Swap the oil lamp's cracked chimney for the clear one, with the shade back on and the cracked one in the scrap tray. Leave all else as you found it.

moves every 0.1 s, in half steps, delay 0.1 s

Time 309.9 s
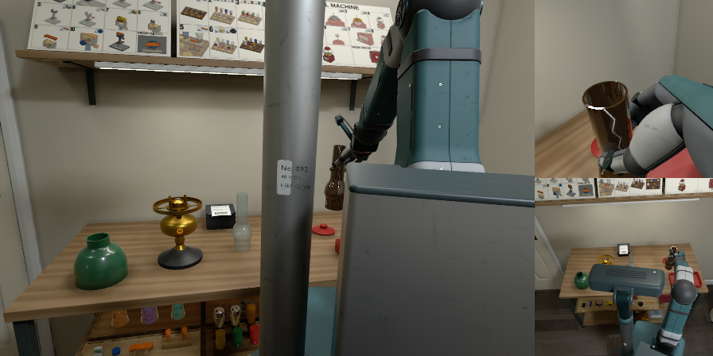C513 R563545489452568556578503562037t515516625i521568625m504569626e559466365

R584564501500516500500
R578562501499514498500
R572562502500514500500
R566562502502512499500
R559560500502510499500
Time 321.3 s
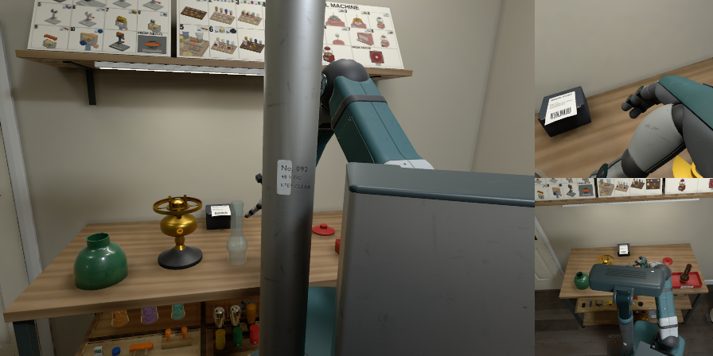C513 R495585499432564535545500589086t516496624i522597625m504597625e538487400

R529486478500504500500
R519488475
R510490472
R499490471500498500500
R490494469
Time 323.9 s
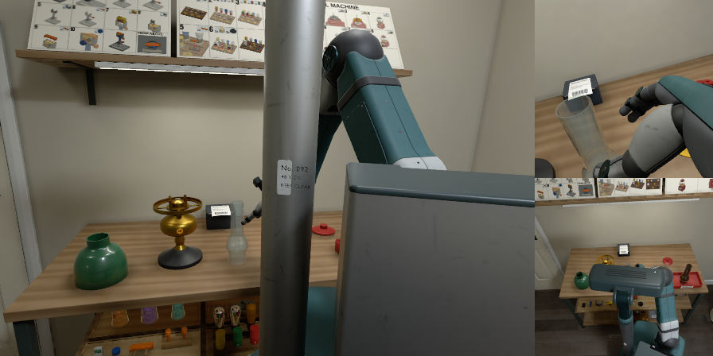C513 R490583476429564529538500592067t515506624i521587625m504589625e537479389

R475514508500496500500i500501500
R476514510500496500500
R476514510i500501500
R479514507500496500500
R480512504
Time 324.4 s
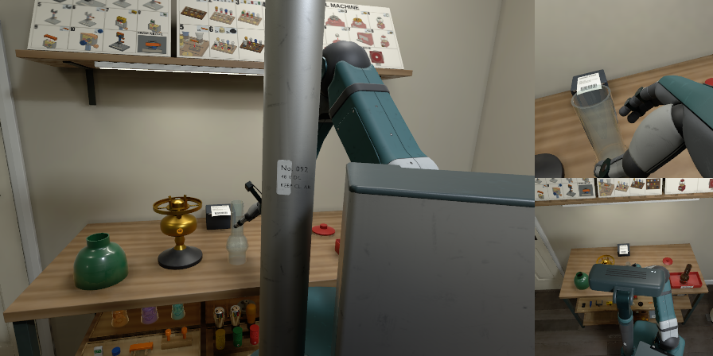C513 R484587478428564527535500594066t515507624i521587625m504588625e534482392

R484510503
R490506503
R494504502500500500500
hold
hold
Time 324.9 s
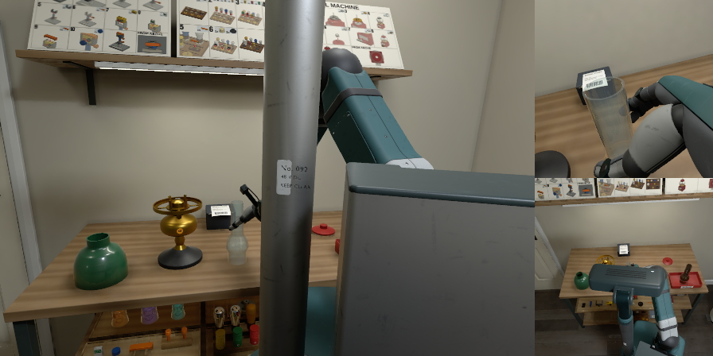C513 R480589479428564526534500594066t515507624i521587626m504588625e532484394

R500500500500500500500
hold
Rt500506500i500495500m500494500
R503500501t500512500i500489500m500488500
R503500503t500512500i500489500m500488500
Rt500511500i500488500m500488500
Rt500501500i500498500m500499500
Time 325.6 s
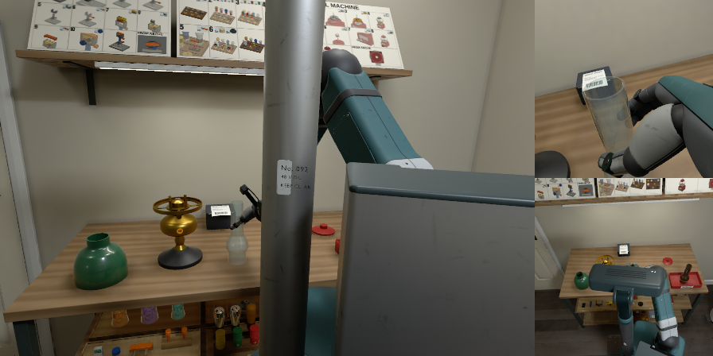C513 R480589480428564526534500594042t515518624i521576626m504575625e532484394

Rt500506499i500496499m500498499
Rt501511498i500494499m500497499
Rt501513497i500491498
Rt501513498i500490498m500494499
Rt501513498
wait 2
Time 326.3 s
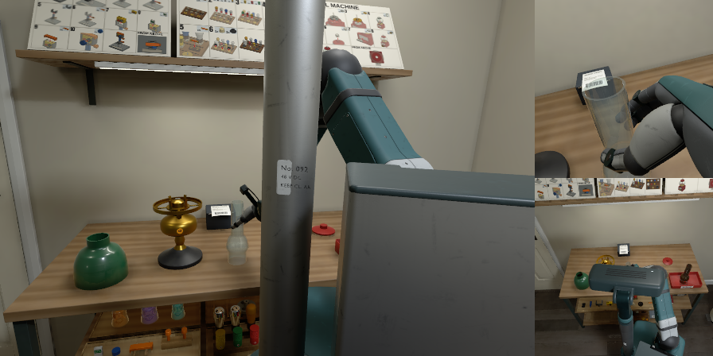C513 R480589480428564526534500594037t515521624i521573625m504573625e532484395

hold
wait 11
R500496500
R500492500
R500486500
R502482499
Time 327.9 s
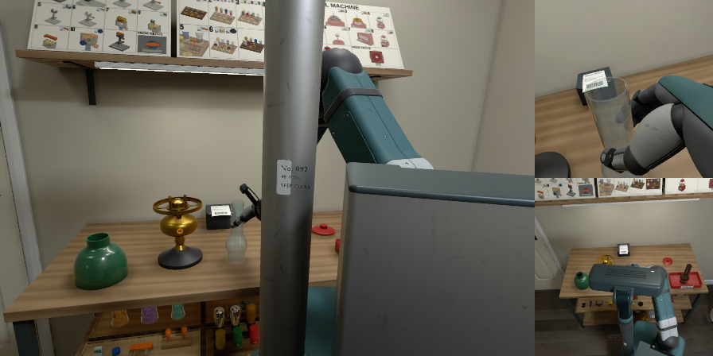C513 R480588480428564526534500594037t515521624i521573625m504573625e532484394

R502476499
R503468501500500500500
R501462502
R500456500
R500452500
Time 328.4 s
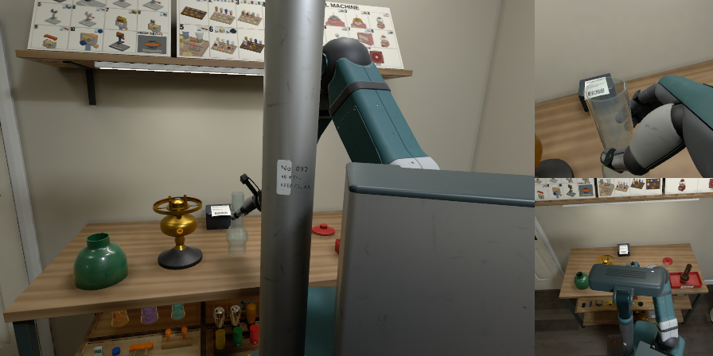C513 R481581480428564526534500594037t515521624i521573625m504573625e534481390

R500450500
R500446500
R500440500
R500436500
R498436501
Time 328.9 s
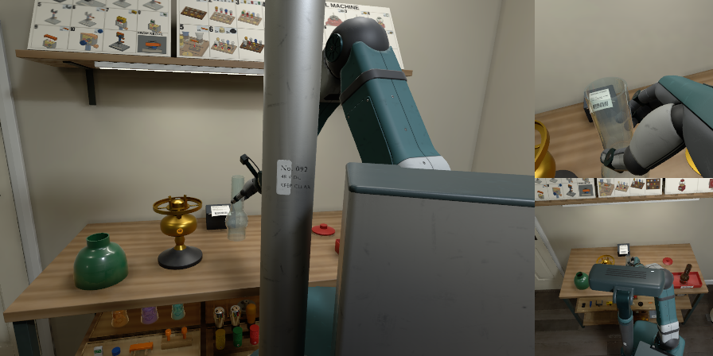C513 R480567480428564526534500594037t515521624i521573625m504573625e538475383

R496436499
R491436499500498500500
R485438500
R480440502500496500500
R473442502500496500500
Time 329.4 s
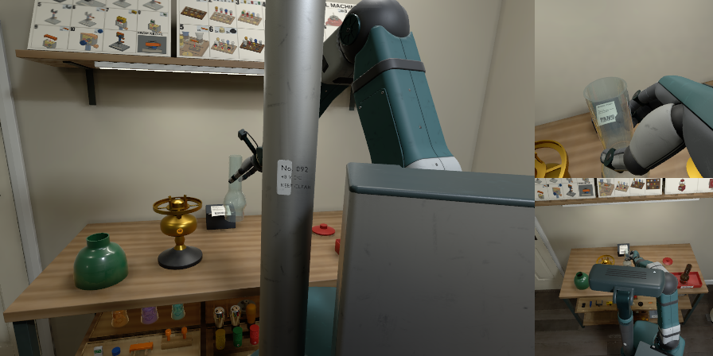C513 R478551480428564525533500594037t515521624i521573625m504573625e541470374

R471444501500494500500
R466446500500494500500
R463450501500494500500
R456454501500494500500
R454460500501492502500
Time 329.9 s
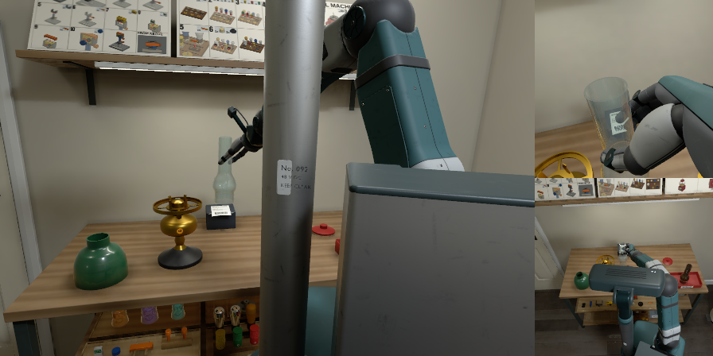C513 R470537481427565521528500596037t515521624i521573625m504573625e541469371

R452466500501492502500
R450470501500492500500
R448476502500492500500
R448484502501492502500
R448490502501492502500
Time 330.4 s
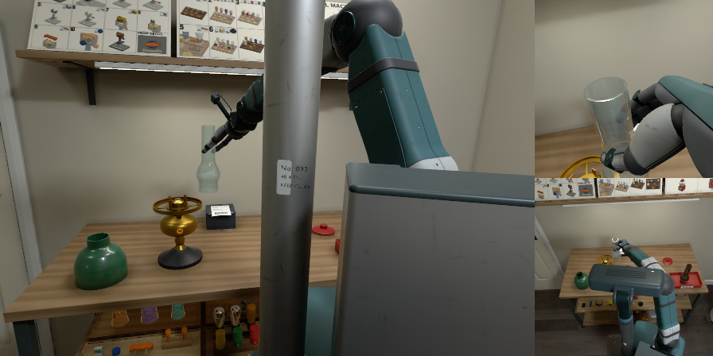C513 R456529481425565516521500598037t515521624i521573625m504573625e537471373

R451494503500492500500
R451496503500494500500
R453498502501494502500
R456500499501494502500
R460504498500494500500
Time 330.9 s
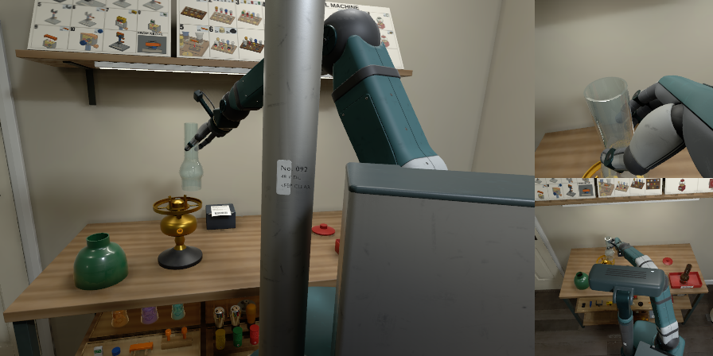C513 R444528481425565512516500599037t515521624i521573625m504573625e532474377

R465504501500496500500
R469506501501496502500
R475506500
R479508500500496500500
R484506501
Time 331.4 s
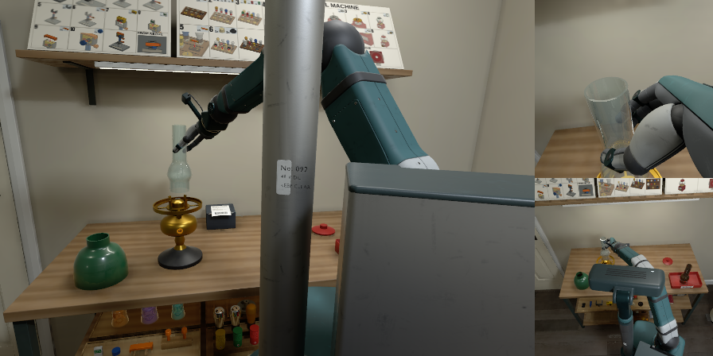C513 R436530481424564510513500599037t515521624i521573625m504573625e528477380

R490508501
R496506499
R498504501
R500502500
hold
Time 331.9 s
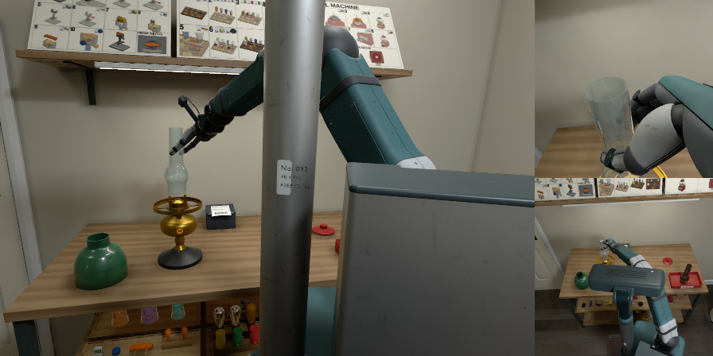C513 R434532482424565509512500599037t515521624i521573625m504573625e526478382

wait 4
R502502499
R502506499
R501508497
R501506497
R501506497
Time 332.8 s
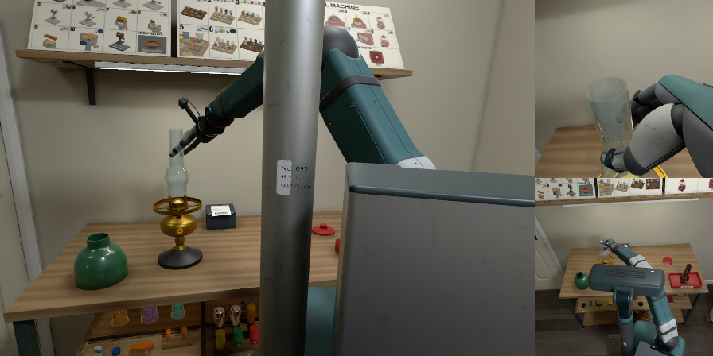C513 R434533482424565509512500599037t515521624i521573625m504573625e526478382

R502506499
R502506499
R502506499
R502506499
R502506499
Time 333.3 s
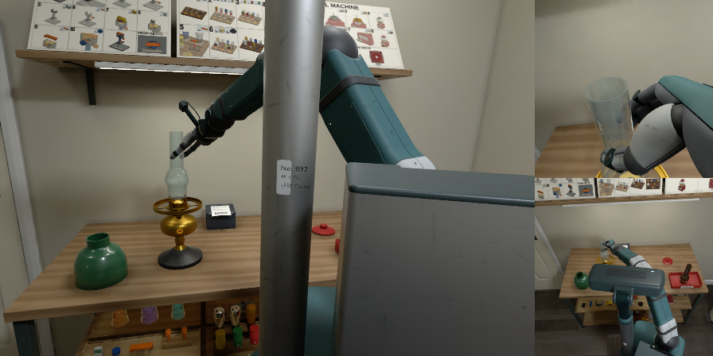C513 R434535481424565509512500599037t515521624i521573625m504573625e526479382

R502506499
R500506500
R500506500
R500506500
R502506499
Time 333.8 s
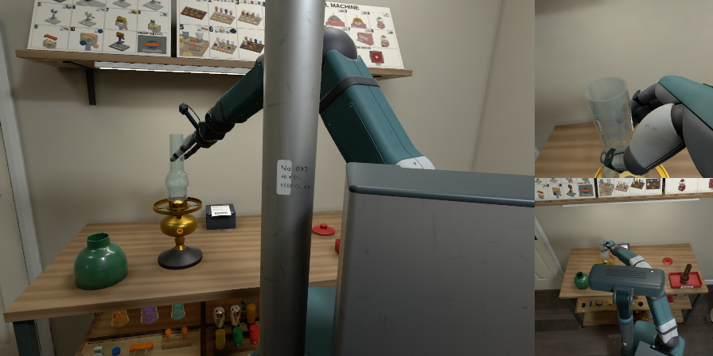C513 R434537481424565509512500599037t515521624i521573625m504573625e525479382

R502506499
R500506500
R500506500
R499506498
R499506498
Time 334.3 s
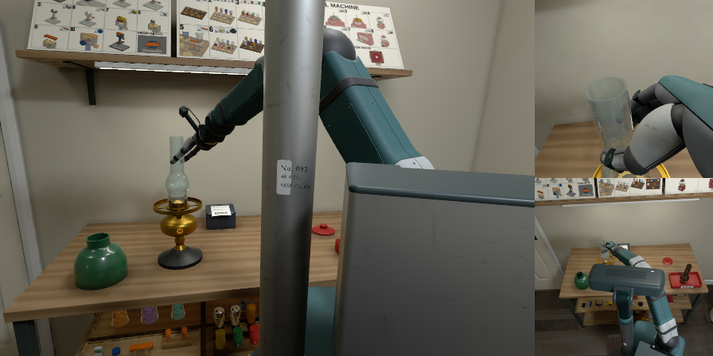C513 R434539481424565509512500599037t515521624i521573625m504573625e525479383

R500506500
R498506501
R498506501
R498506501
R498506501
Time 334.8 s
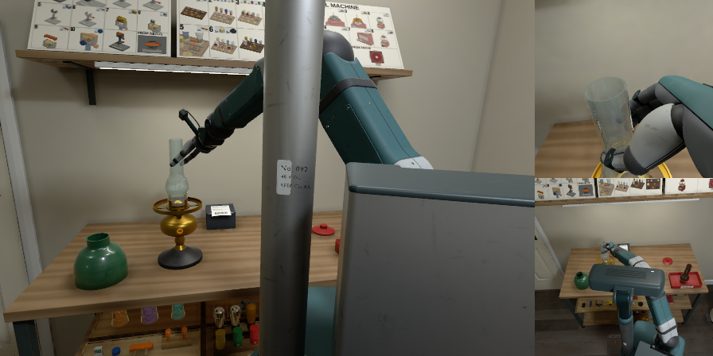C513 R433541481424565509512500599037t515521624i521573625m504573625e524480383

R499506498
R499506498
R500506500
R500506500
R500506500
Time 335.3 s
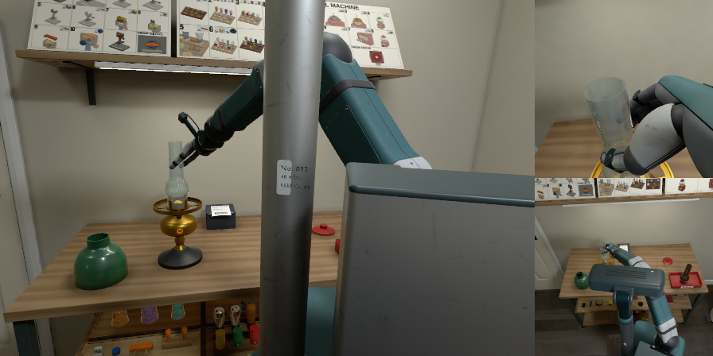C513 R433543481424565509512500599037t515521624i521573625m504573625e524480384

R502506499t502514497i499492499m500494498
R500498500
R500498500
hold
hold
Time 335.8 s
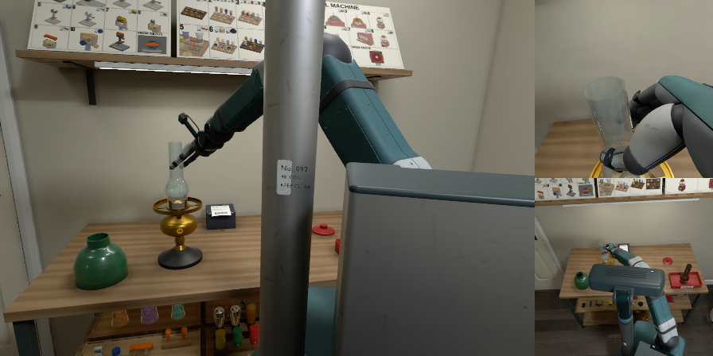C513 R433543481424564509511500599037t516521624i521573625m504573625e524480384

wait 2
Rt500512498i499493499m501496499
Rt500505499i500497499m500498499
Rt500499500i500501500m500501500
Rt500497500i500503500m500503500
Rt500496500i500505500m500505500
Rt500486500i500514500m500515500
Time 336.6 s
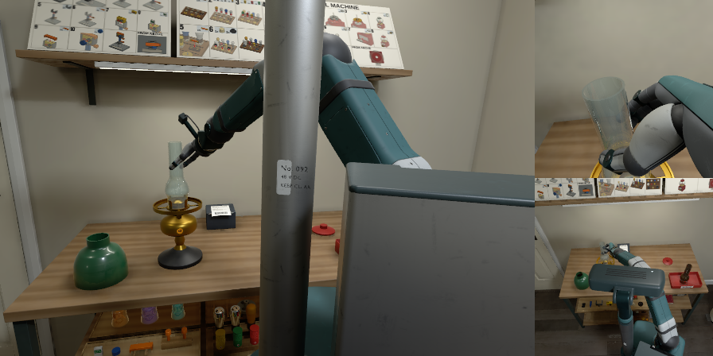C513 R433543481424564509512500599042t516518624i521575625m504575625e524480384

Rt500476500i500521500m500521501
Rt499480500m500519501
Ri500511500m500511500
hold
hold
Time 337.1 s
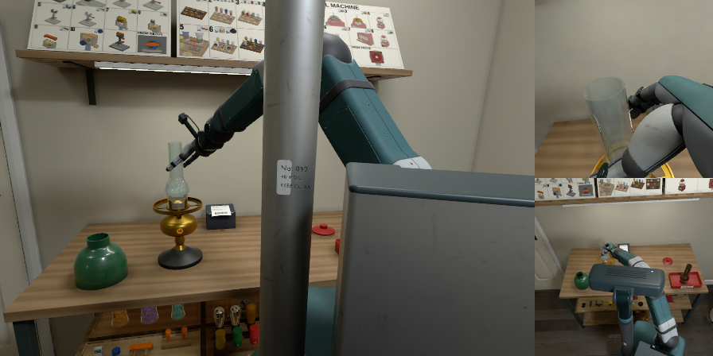C513 R433543481424564509512500599088t515495624i521598626m504598625e524480384

hold
R502496499
R504490499
R506484498
R508478498
R510470499500502500500
R515464500
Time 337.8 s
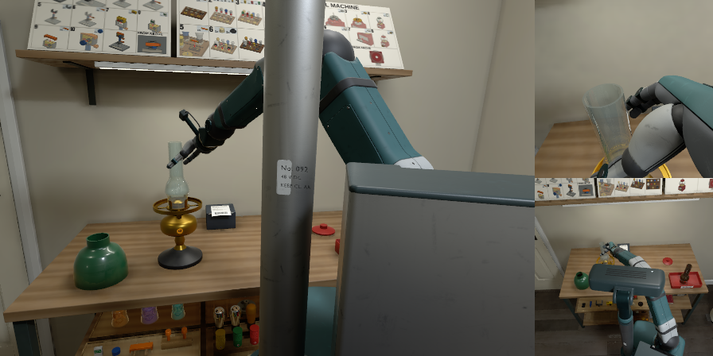C513 R434540481424564509512500599088t515495624i521598626m504598625e525479383

R516458497
R516454497500502500500
R516452497
R516450497500502500500
R516450497
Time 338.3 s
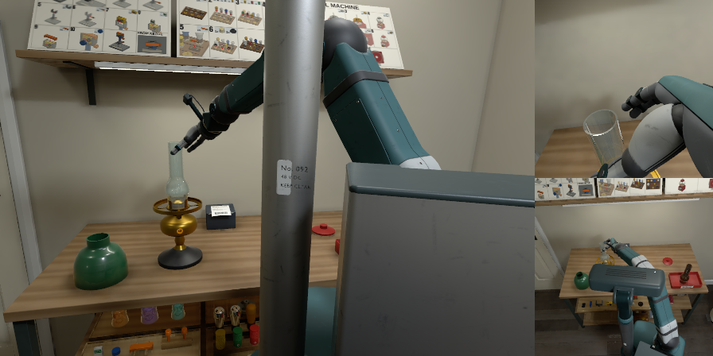C513 R438529481424564510513500599088t515495624i521598626m504598625e529476379

R514450498
R508454498
R501458497
R493466492
R483470486500496500500
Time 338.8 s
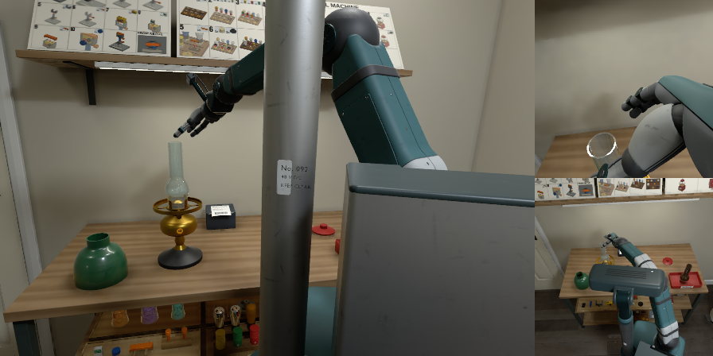C513 R440517480424564511514500599088t515495624i521598626m504598625e532473376

R472478484500494500500
R463486482500494500500
R458494480500492500500
R453496477500492500500
R448498474501492502500
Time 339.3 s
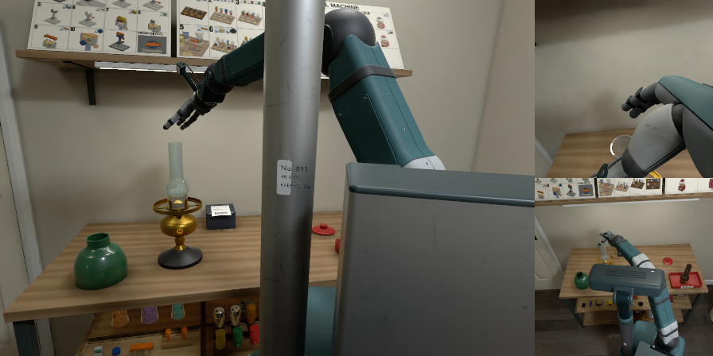C513 R433512476424565507509500600088t515495624i521598626m504598625e529474376

R444498474501490502500
R441500472500490500500
R438502469500490500500
R437512467500490500500
R437522465500490500500
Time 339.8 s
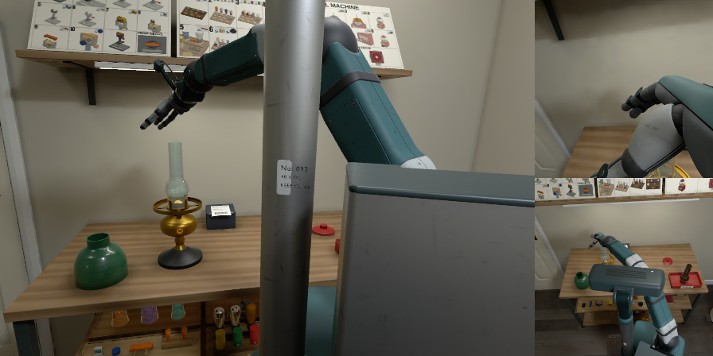C513 R417512468424565500500500600088t515495624i521598626m504598625e522478377

R437534467500490500500
R438542469501490502500
R442552470501492502500
R445560471500492500500
R450568474500492500500
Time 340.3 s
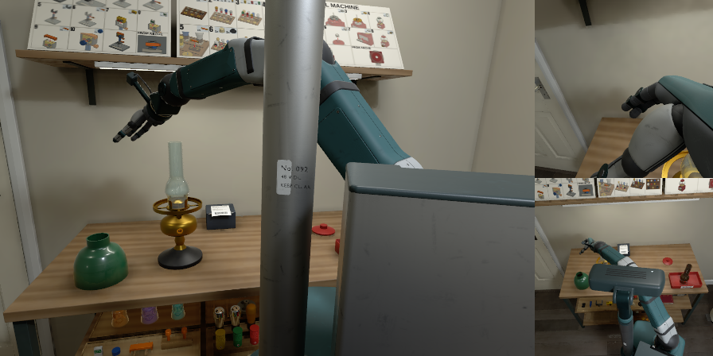C513 R401523460424564494492500600088t515495624i521598626m504598625e513484379

R455574476501494502500
R460580479501494502500
R463586482500494500500
R471588486
R477586488
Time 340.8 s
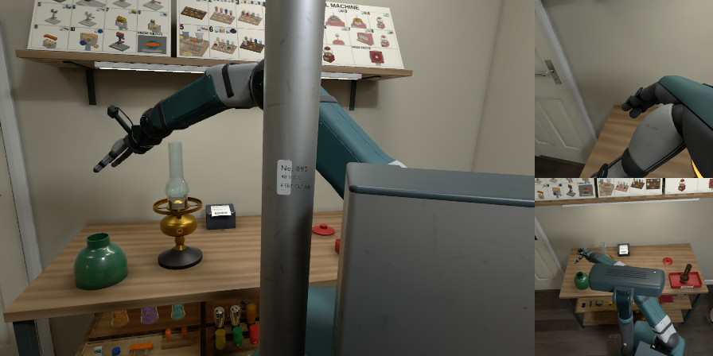C513 R390544454424565489486500599088t515495624i521598626m504598625e505492381

R487582492500498500500
R492580496
R498578501
R501574502
R501564502
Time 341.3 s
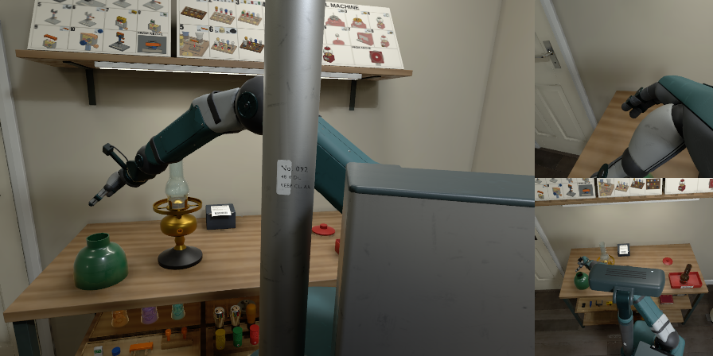C513 R388563453425565488484500599088t515495624i521598626m504598625e500498383

R501556502
R503548501
R502538499
R502526499
R500516500
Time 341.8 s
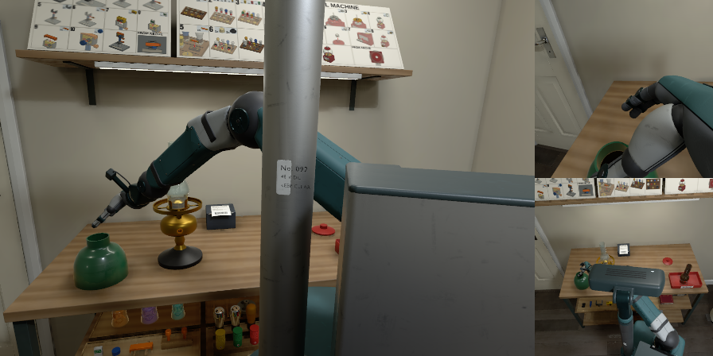C513 R388578453424564488485500599088t515495624i521598626m504598625e497504386

hold
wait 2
R502500499
hold
R500502500t500505500i500496500m500495500
R498504501
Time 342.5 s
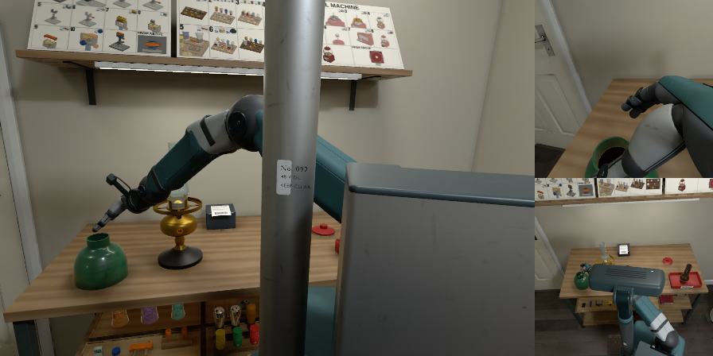C513 R388579453424564488485500599088t515495624i521598626m504598625e497505386

R497508499m500496500
R496512499t500502500m500499500
R493516498t500507501i500497500m500497500
R493520498t500502500i500501500m500499500
R493524498500500500500t500499500i500499500m500501500
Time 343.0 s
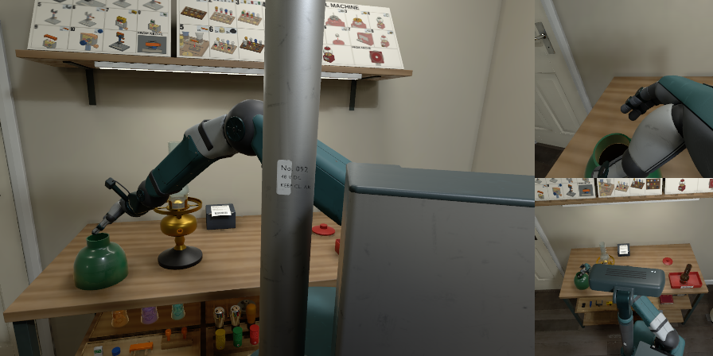C513 R386582453424564488484500599075t515503625i521593626m504592625e496507387

R494526500m500501500
R494526500i500499500m500501500
R493526498
R495522497501500502500
R497520499
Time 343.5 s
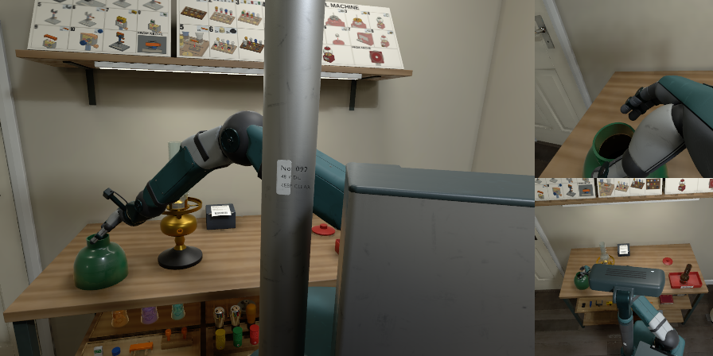C513 R385590453424564487484500599077t515500625i521593626m504593625e493513388

R500514500
R501508502
R501504502
hold
hold
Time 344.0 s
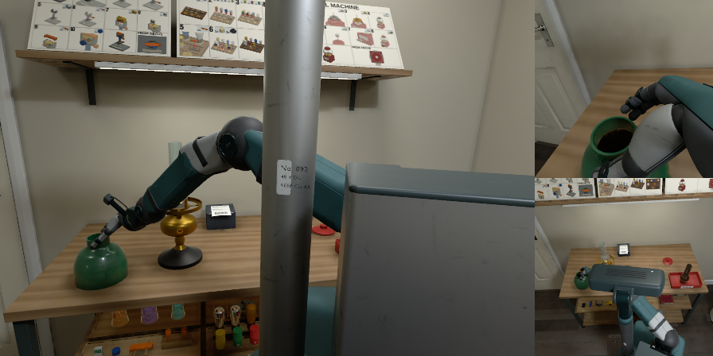C513 R384592453424564488484500599077t515500625i521593626m504593625e492514388

R502500499
hold
Rt500510500i500490500m500488500
hold
Rt500510500i500490500m500488500
Rt500509500i500491500m500495500
Rt500498500i500501500m500499500
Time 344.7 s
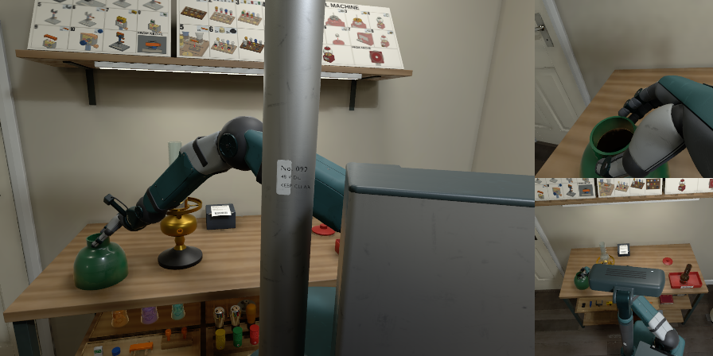C513 R385592453424564488484500599057t515510625i521583626m504582625e492514388

Rt500501500i500499500m500499500
Rt501507499i500495499m500497499
Rt501515498i500490499m500495499
hold
Rt501517498i500487499m500491499
hold
Rm500491499
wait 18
R499496498
R499492498
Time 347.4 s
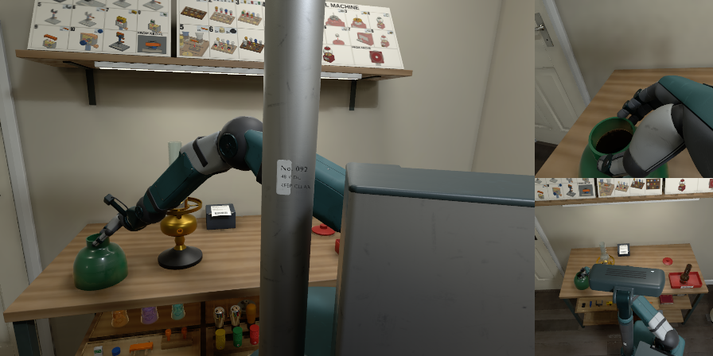C513 R385592453424564488484500599052t515513624i521580626m504579625e492514388

R499484498
R500474500
R502466499
R502458499
R502452499
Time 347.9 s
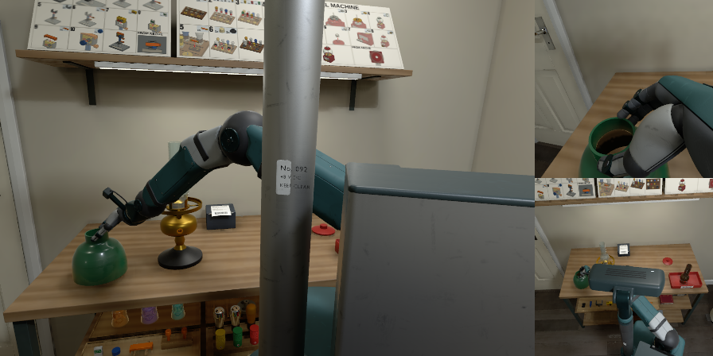C513 R384587453424564488484500599052t514513625i521580626m504579625e493512388

R501446502
R501440502
R500434500
R500428500
R500422500
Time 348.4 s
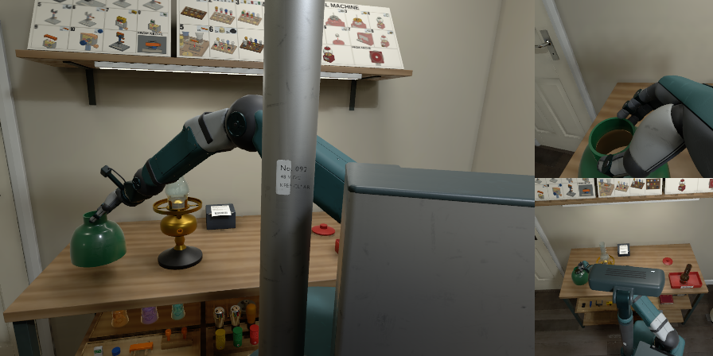C513 R384572453424564488484500599051t514513625i521580626m504578625e496505386

R502418499
R502414499
R499408498
R499408498
R500408500
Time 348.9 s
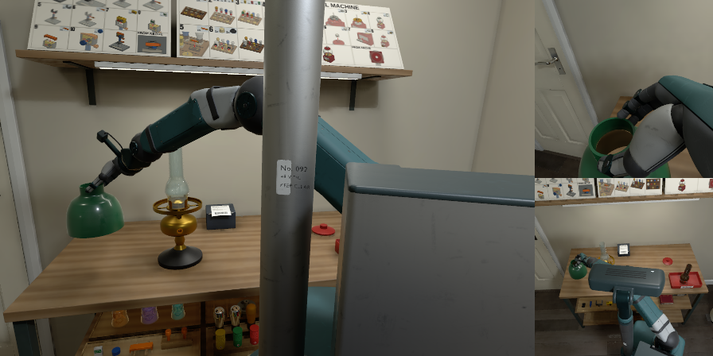C513 R384548453424564488484500599051t514513625i521580626m504578625e501496382

R502406499
R504408499t503518497i499489498
R501408497
R500412500
R501412502
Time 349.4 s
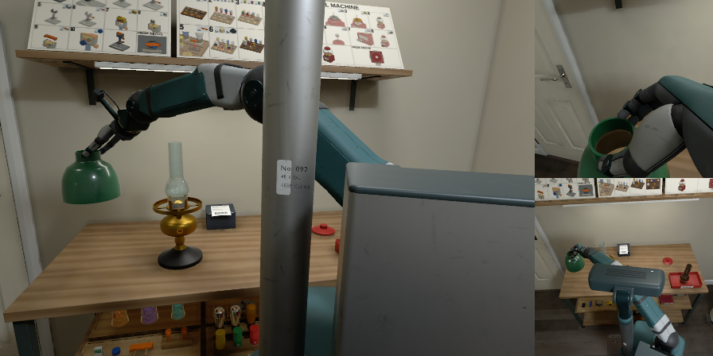C513 R384527453424564488484500599051t515512624i520580625m504578625e503493381

R508414504
R514416506500502500500
R522422510
R525430513500504500500
R530436516501504502500
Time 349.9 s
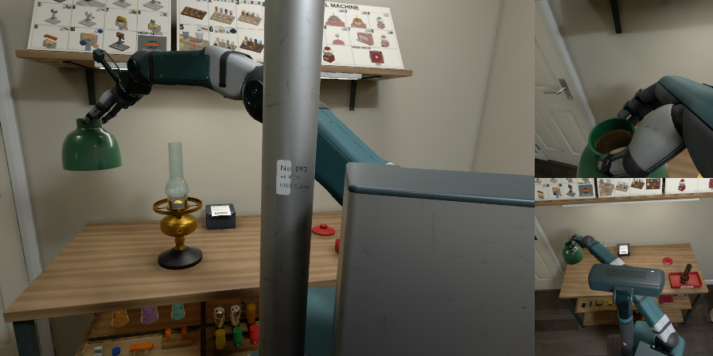C513 R388505456424564489486500599051t515512624i520580625m504578625e504493382

R535440516501504502500
R541444518500506500500
R545450524500506500500
R548458525500508500500
R552466526500508500500
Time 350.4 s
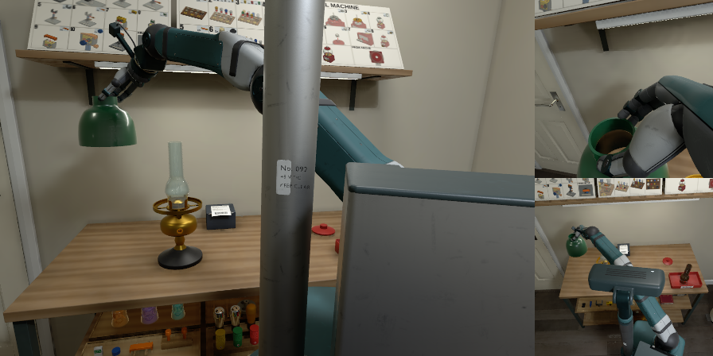C513 R397493461424564493491500600051t515512624i520580625m504578625e507491383

R555474527500508500500t501518498m501493498
R555482529500508500500
R556492531500508500500
R556496531500508500500
R556498531500508500500
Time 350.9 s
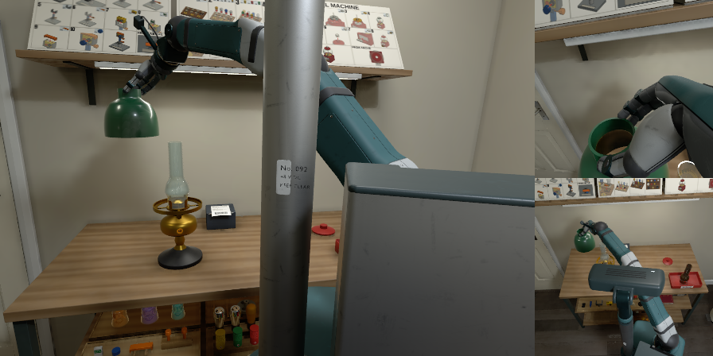C513 R411488468423564499498500600051t515512624i520579625m504578625e515485382

R553498529500508500500
R551498528500508500500
R548498527500508500500
R548498525500508500500
R543496522500508500500
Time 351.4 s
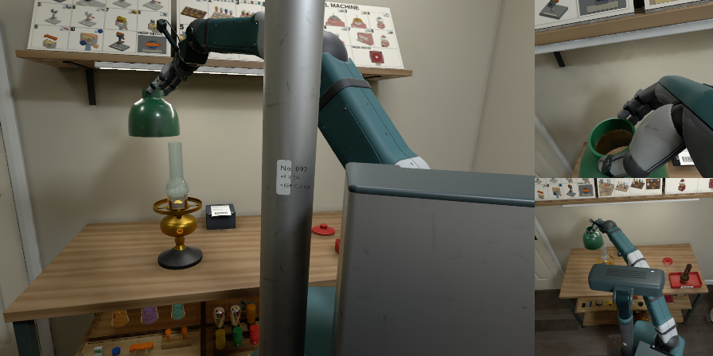C513 R425488476423564505506500600051t514512624i520579625m504578625e523479381

R540496519500506500500
R535498516500506500500
R528496514500504500500
R524496511500504500500
R517498507
